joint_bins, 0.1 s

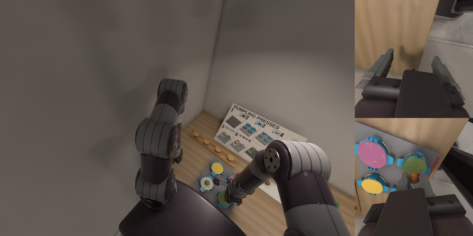R joints -33 27 44 110 12 -1 83, 284 -42 102, 0 0 -100, -88 -47 0, 27. L joints 27 24 48 121 0 -12 -119, 241 280 102, 0 0 -100, -100 3 0, 94. Torso joints 812. Base. Camera 1 52 885, 50 42 -76, 65 -76 0

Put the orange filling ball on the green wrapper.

128 127 136 121 127 128 129 67 128 128 128 128 128 128 128 255 128 128 128 128
